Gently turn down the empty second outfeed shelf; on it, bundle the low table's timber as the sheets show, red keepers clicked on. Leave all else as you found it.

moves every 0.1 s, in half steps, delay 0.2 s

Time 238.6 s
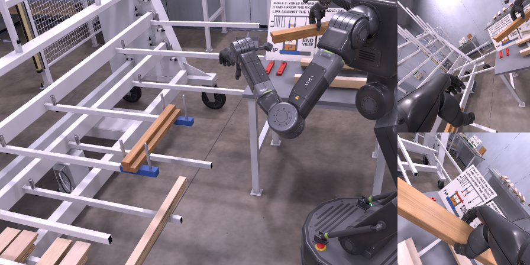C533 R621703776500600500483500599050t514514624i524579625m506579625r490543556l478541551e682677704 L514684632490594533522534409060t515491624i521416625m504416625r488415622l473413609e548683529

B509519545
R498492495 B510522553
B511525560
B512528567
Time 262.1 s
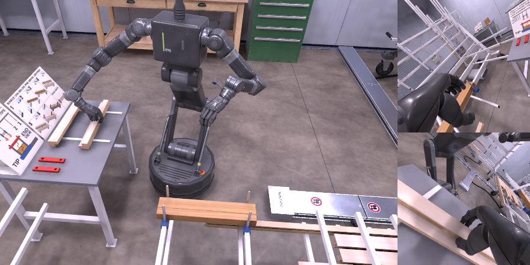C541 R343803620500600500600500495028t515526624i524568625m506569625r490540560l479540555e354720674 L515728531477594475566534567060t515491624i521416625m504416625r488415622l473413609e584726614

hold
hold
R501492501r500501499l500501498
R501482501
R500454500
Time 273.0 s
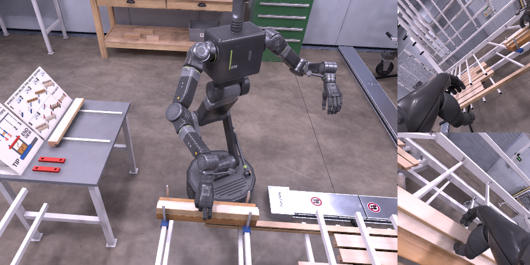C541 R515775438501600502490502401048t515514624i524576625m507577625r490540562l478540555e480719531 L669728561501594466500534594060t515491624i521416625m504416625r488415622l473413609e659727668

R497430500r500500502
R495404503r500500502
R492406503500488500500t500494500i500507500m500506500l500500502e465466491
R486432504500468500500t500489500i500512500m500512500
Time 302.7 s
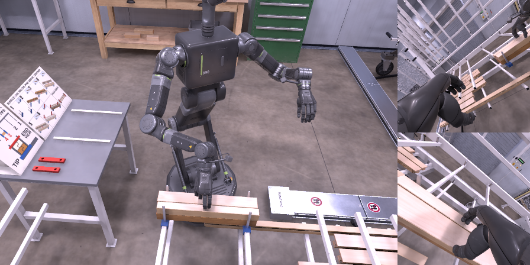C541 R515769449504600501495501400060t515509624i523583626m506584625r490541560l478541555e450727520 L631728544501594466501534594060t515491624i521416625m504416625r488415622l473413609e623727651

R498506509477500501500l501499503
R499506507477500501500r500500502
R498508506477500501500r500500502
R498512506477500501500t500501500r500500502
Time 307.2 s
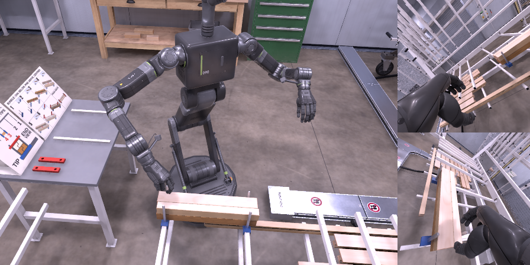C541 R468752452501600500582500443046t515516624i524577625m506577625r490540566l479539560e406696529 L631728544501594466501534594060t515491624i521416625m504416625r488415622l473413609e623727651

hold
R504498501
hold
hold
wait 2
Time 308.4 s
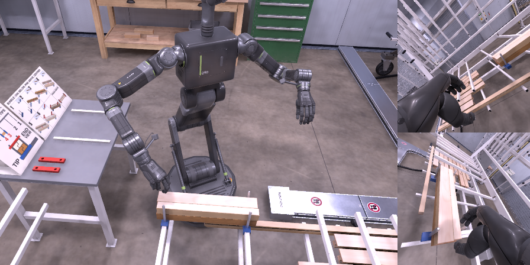C541 R459752452500600500579500439046t515516624i524577625m506577625r490540566l479539560e399696533 L626728536499594466505534594060t515491624i521416625m504416625r488415622l473413609e623727641

B510476441
B511473435
B512471428
B513469424
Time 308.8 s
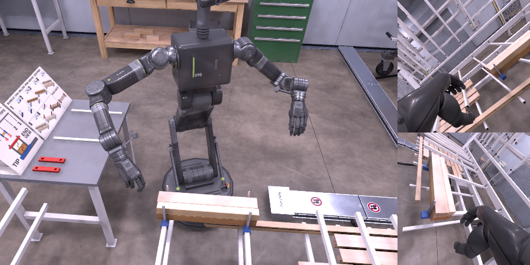C541 R429752455500600500570500428046t515516624i524577625m506577625r490540566l479539560e381696545 L607728513494594466520534592060t515491624i521416625m504416625r488415622l473413609e620727615

B514467419
B514466417
B514466415
B514466416
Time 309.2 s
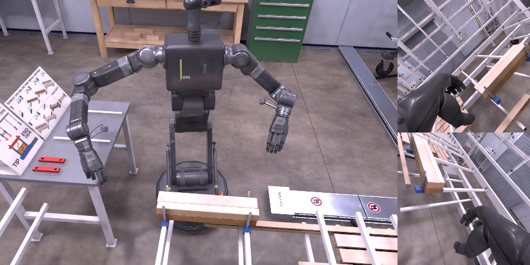C541 R393752465500600500555500416046t515516624i524577625m506577625r490540566l479539560e365696560 L579728487488594468537534586060t515491624i521416625m504416625r488415622l473413609e613727589

B514466416
B513467420
B513468423
B512470426
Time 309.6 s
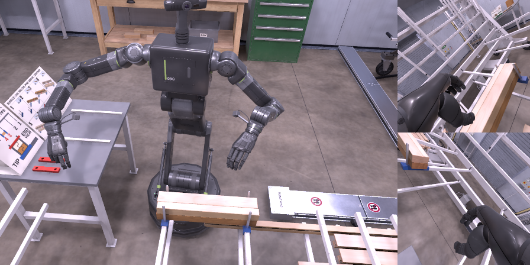C541 R346752491501600500530500404046t515516624i524577625m506577625r490540566l479539560e344696594 L531728462480594473559534573060t515491624i521416625m504416625r488415622l473413609e589727547

B511472432
B510475440
B510479447
B508482455
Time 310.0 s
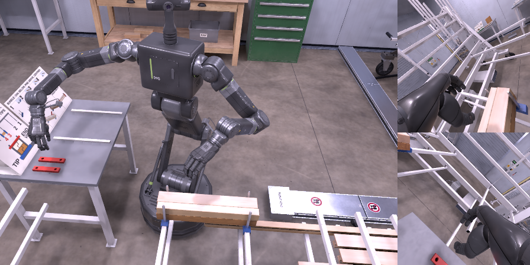C541 R319753516501600500511500401046t515516624i524577625m506577625r490540566l479539560e337696614 L495728453475594477572534561060t515491624i521416625m504416625r488415622l473413609e572727529

B507485463
B505489473
B503494482
B501497492
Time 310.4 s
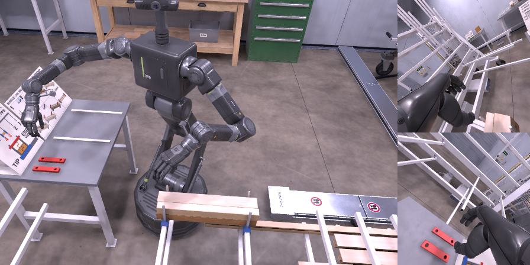C541 R303752538501600500498500400046t515516624i524577625m506577625r490540566l479539560e334696631 L468728450472594481579534550060t515491624i521416625m504416625r488415622l473413609e554727515

hold
hold
hold
hold
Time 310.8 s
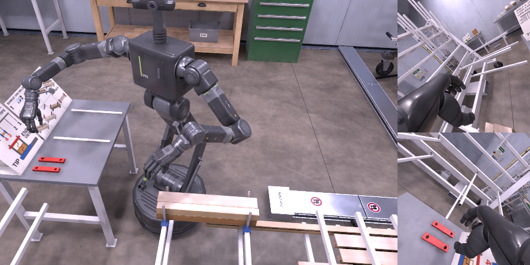C541 R300752543500600500494500400046t515516624i524577625m506577625r490540566l479539560e333696636 L462728450471594481581534548060t515491624i521416625m504416625r488415622l473413609e550727512

R497542500
R496586499
R497616500
R500618500
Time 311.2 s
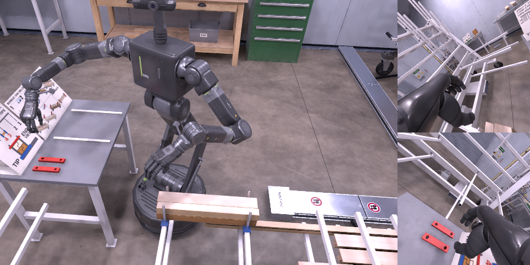C541 R299754543500600500494500400046t515516624i524577625m506577625r490540566l479539560e333697635 L462728451471594481581534548060t515491624i521416625m504416625r488415622l473413609e550727512

R503618500
R503620500
R501618499
R501610499
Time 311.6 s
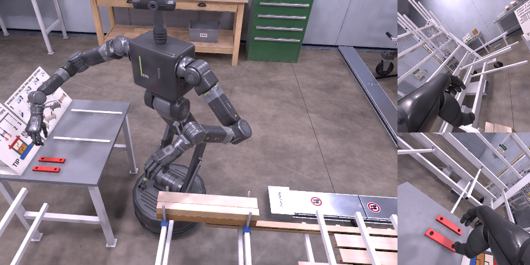C541 R299777543501600500494500400046t515516624i524577625m506577625r490540566l479539560e336708630 L462728451471594481581534548060t515491624i521416625m504416625r488415622l473413609e550727512

R501576499
R499532499500502503500
hold
R501500501
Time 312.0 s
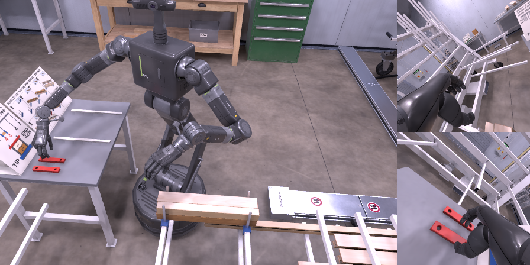C541 R299798543501600500494500400046t515516624i524577625m506577625r490540566l479539560e341719622 L462728450471594481581534548060t515491624i521416625m504416625r488415622l473413609e550727512

hold
hold
hold
R500524503
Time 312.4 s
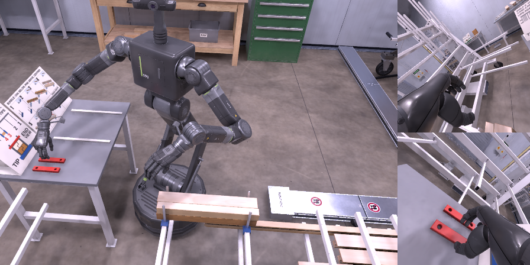C541 R299799543500600500493500400046t515516624i524577625m506577625r490540566l479539560e342720622 L462728451471594481581534548060t515491624i521416625m504416625r488415622l473413609e550727512

R499550507501498499500
R502560504
R499548499
R500530497
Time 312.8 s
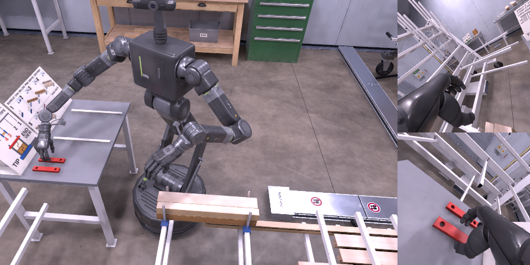C541 R299807544501600500494501400046t515516624i524577625m506577625r490540566l479539560e344724618 L462728451471594481581534548060t515491624i521416625m504416625r488415622l473413609e550727512

Rt500503500i500497500m500497500
R500502500t500505500i500495500m500495500
Rt500505500i500495500
Rt500504500i500495500m500495500
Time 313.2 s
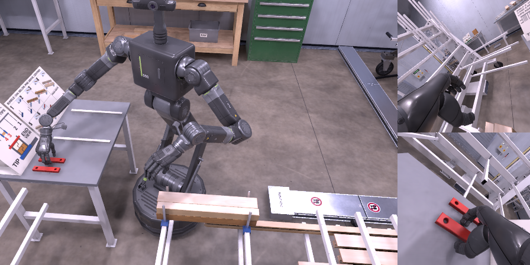C541 R299811543501600500494500400041t515519624i524574625m506575625r490540566l479539560e345726614 L462728450471594481581534548060t515491624i521416625m504416625r488415622l473413609e550727512

Rt500504500i500495500m500495500
Ri500495500m500495500
Rt500503500i500495500m500495500
Rt500504500i500494500m500495500
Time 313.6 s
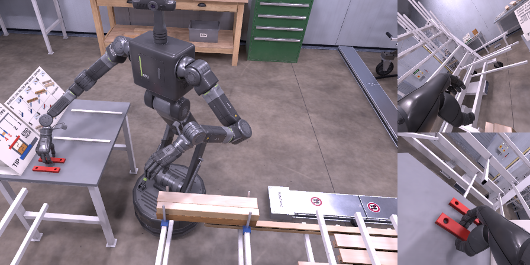C541 R299811543501600500494500400030t515524624i524568626m506569625r490540566l479539560e345726614 L462728450471594481581534548060t515491624i521416625m504416625r488415622l473413609e550727512

Ri500494500m500495500
Rt500501500i500499500m500499500
Rt500509498i499496498m500497498r500500498l500500499
Rt501517495i499493497m500494497r500500497l501500497
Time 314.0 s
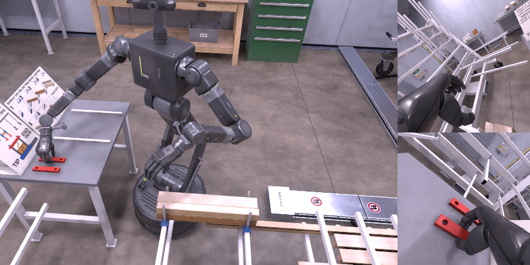C541 R299811543501600500494500400026t515524625i524564626m506565626r490540566l479539560e345726614 L462728450471594481581534548060t515491624i521416625m504416625r488415622l473413609e550727512

Rt502522493i498490496m499491496r500500497
Rr500500497l501501497
Rt502520494i498489497m499490496r500500497
Ri499488497r500500497l500500498
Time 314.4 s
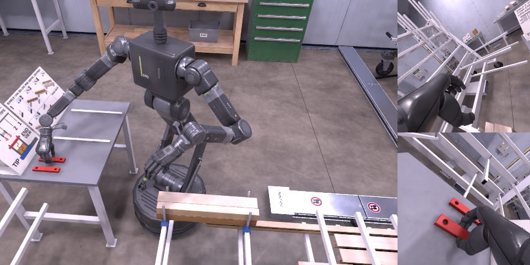C541 R299811543501600500494501400023t515527624i523565625m506565625r490540563l479539557e345726614 L462728450471594481581534548060t515491624i521416625m504416625r488415622l473413609e550727512

Rr500500497l500500498
hold
Rr500501497l500501498
hold
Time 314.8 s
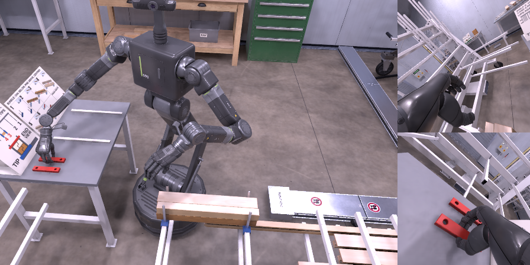C541 R299811543501600500494500400023t515527624i524564625m506565625r490540559l479540554e345726614 L462728450471594481581534548060t515491624i521416625m504416625r488415622l473413609e550727512

hold
R501494501r500501499l500501498
R501484501
R500460500e482476529
R501432499r499501499e473460543
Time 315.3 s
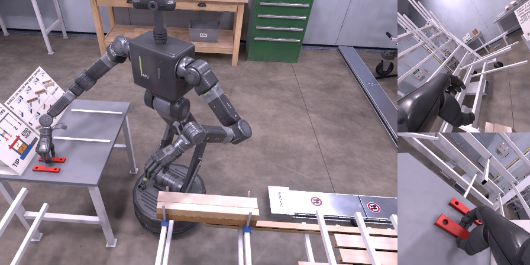C541 R299811543501600500494500400023t515527624i524564625m506565625r490541557l478541552e345726614 L462728450471594481581534548060t515491624i521416625m504416625r488415622l473413609e550727512

R509402492500494500500
R525386487500486500500
R540378476500480500500
R551384470500476500500
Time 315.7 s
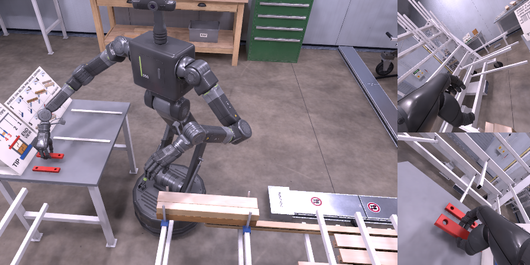C541 R300800543500600501495501400023t515527624i524564625m506565625r490542556l478542551e341719622 L462728450471594481581534548060t515491624i521416625m504416625r488415622l473413609e550727512

R563392465499470499500
R573400466500464497500
R583410467501458499500
R591418466500454500500
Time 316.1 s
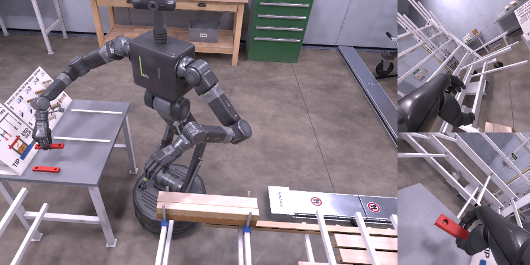C541 R310775536499600500514500401023t515527624i524564625m506565625r490542556l478542551e336708628 L462728451471594481581534548060t515491624i521416625m504416625r488415622l473413609e550727512

R596432470500450500500e490488475
R598444474500450497500e493494469
R596458479500450497500e495500463
R594468482500450497500
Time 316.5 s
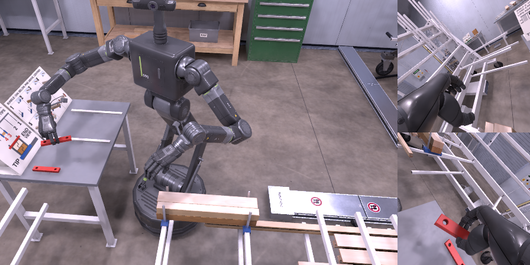C541 R325762531499600500540501408023t515527624i524564625m506565625r490542556l478542551e334706625 L462728450471594481581534548060t515491624i521416625m504416625r488415622l473413609e550727512

R591478487500450500500
R589482493500450500500
R574490498500460500500
R554492500500470500500
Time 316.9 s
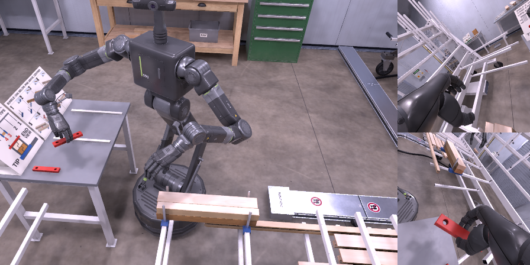C541 R346755527499600500571501430023t515527624i524564625m506565625r490542556l478542551e334708617 L462728450471594481581534548060t515491624i521416625m504416625r488415622l473413609e550727512

R530498502501482499500
R514498502
hold
R501498501499500499500
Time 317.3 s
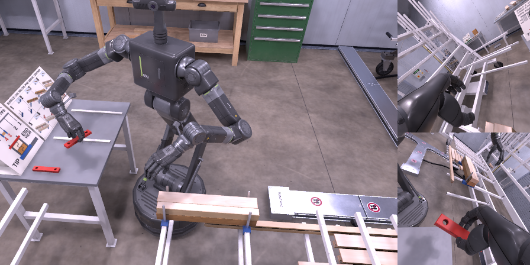C541 R355754526499600500583501444023t515527624i524564625m506565625r490542556l478542551e334709614 L462728450471594482581534548060t515491624i521416625m504416625r488415622l473413609e550727512

R500498500
hold
hold
B500502502
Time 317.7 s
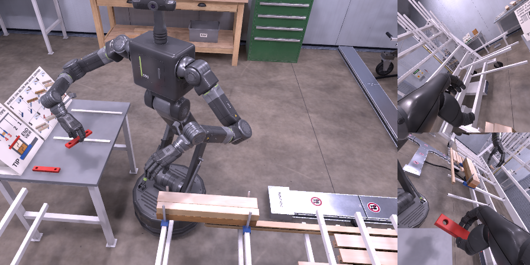C541 R356754527500600500583500445023t515527624i524564625m506565625r490542556l478542551e335709614 L462728450471594481581534548060t515491624i521416625m504416625r488415622l473413609e550727512

B501509508
B502519518
B503530528
B503539537
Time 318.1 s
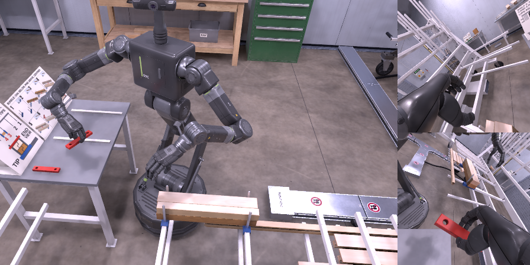C541 R358754524501600500584499446023t515527624i524564625m506565625r490542556l478542551e335709612 L465728450472594481580534549060t515491624i521416625m504416625r488415622l473413609e552727512

B503547544
B503555551
B504559554
B504562558
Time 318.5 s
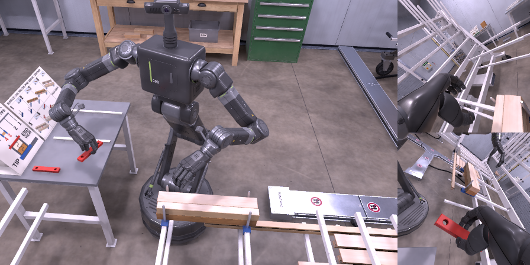C541 R384754499500600500590500457023t515527624i524564625m506564625r490542556l478542551e350709582 L500728439474594478573534559060t515491624i521416625m504416625r488415622l473413609e578727514

B503563560
B503563560
B503563559
B503558554
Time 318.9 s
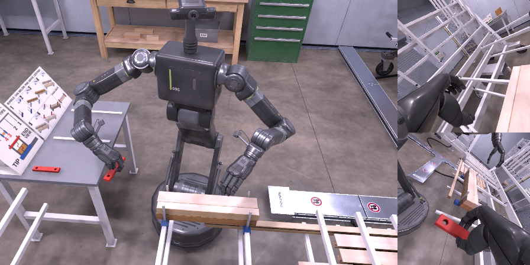C541 R416754476500600500596500471023t515527624i524564625m506565625r490542556l478542551e367709557 L540729434478594474563534569060t515491624i521416625m504416625r488415622l473413609e602727518

B503553550
B503546543
B503538536
B502529527
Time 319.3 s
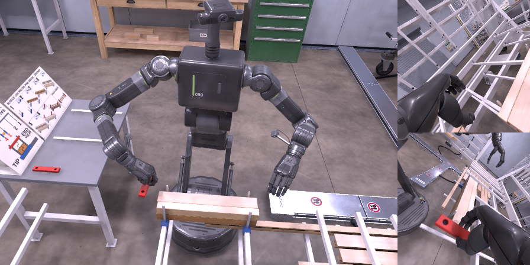C541 R453754457500600500599500487023t515527624i524564625m506565625r490542556l478542551e392709529 L582729436482594471552534578060t515491624i521416625m504416625r488415622l473413609e631727529

B502518517
B501508508
hold
hold
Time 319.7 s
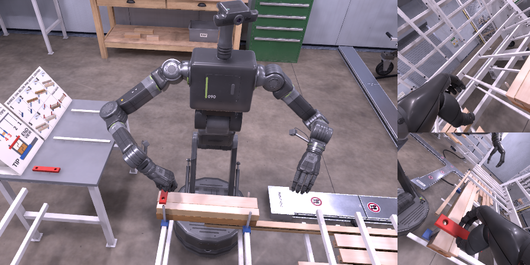C541 R471754451500600500600500494023t515527624i524564625m506565625r490542556l478542551e408709516 L601729438484594470546534582060t515491624i521416625m504416625r488415622l473413609e645727536

hold
hold
hold
hold
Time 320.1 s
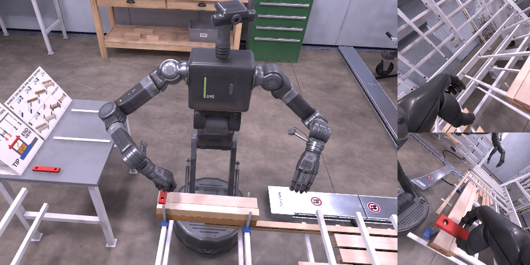C541 R470754451500600500600500494023t515527624i524564625m506565625r490542556l478542551e408709516 L600728439484594470546534582060t515491624i521416625m504416625r488415622l473413609e645727536

hold
hold
R499520499500502500500
R500538497
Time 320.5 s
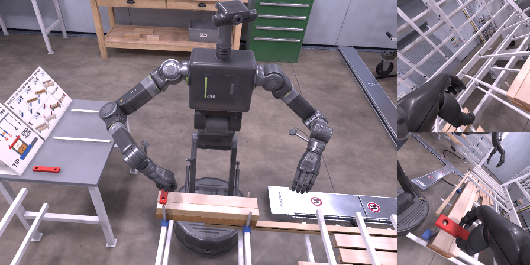C541 R470754451500600500600500494023t515527624i524564625m506565625r490542556l478542551e408709516 L600728438484594470546534582060t515491624i521416625m504416625r488415622l473413609e645727536

R501536499
R500516500
hold
hold
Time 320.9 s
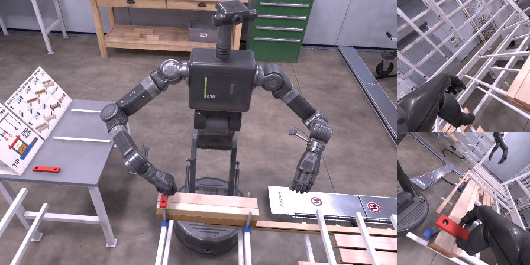C541 R470760450500600500600500493023t515527624i524564625m506565625r490542556l478542551e409711516 L600728438484594470546534582060t515491624i521416625m504416625r488415622l473413609e645727536

hold
hold
hold
R497498500
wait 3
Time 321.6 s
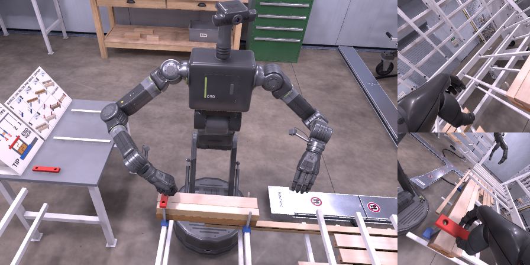C541 R470760451500600500600500493023t515527624i524564625m506565625r490542556l478542551e409711516 L600728438484594470546534582060t515491624i521416625m504416625r488415622l473413609e645727536

R499506499t501519495m500492497r500501499
R499516499501500501500t501516496i498490497m500493498
R499522499t501515496
R500520500t501514496i499491497m500494498
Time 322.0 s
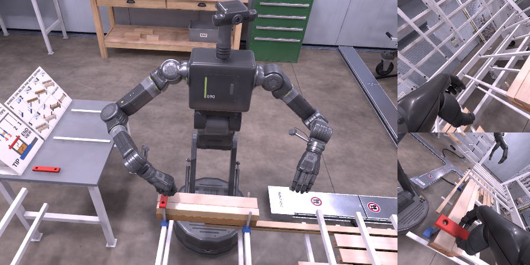C541 R470761450500600500600500493023t515526624i524564625m506565625r490543556l478542551e409712516 L600728438484594470546534582060t515491624i521416625m504416625r488415622l473413609e645727536

R500518500t501513497i499492498
R497520500m500495498
R497522500t501512497
R497522500
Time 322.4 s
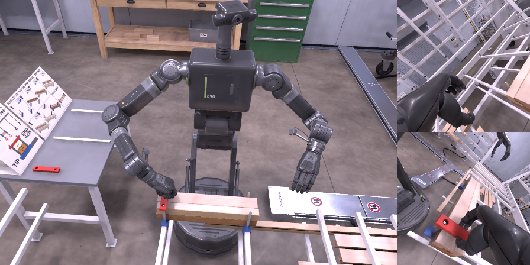C541 R470765450500600501600501493024t515526624i523564626m506565625r490543556l478542551e410713516 L600728439484594470546534582060t515491624i521416625m504416625r488415622l473413609e645727536

R497514500
R497506500
Rt501511498i499492498
hold
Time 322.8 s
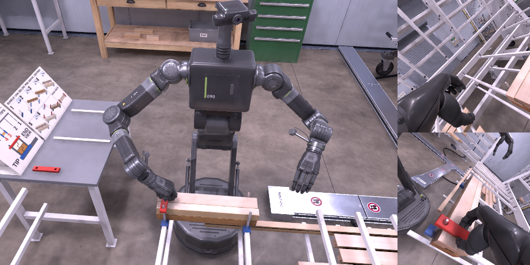C541 R470768450500600501600500493024t515526624i523564626m506565625r490543556l478542551e411714516 L600728439484594469546534582060t515491624i521416625m504416625r488415622l473413609e645727536

hold
R497504500t501519494i499489496m500492497r500500501l500500501
R497508500t503529489i498483494m499487495
R499510499t503531488i498482493m499486494
R499512499m499485494
Rr500500499
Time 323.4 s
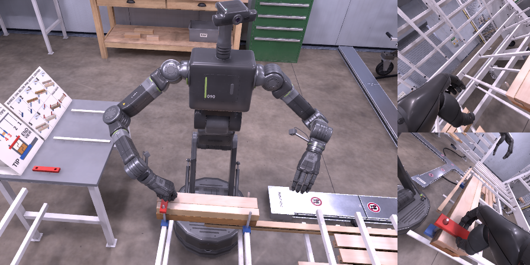C541 R470769450500600501600500493022t515527624i524564625m506565625r490543557l478542551e411715516 L600728439484594469546534582060t515491624i521416625m504416625r488415622l473413609e645727536

R497510500l501500499
Rm499486494
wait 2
R497502500
R497494500
R497494500
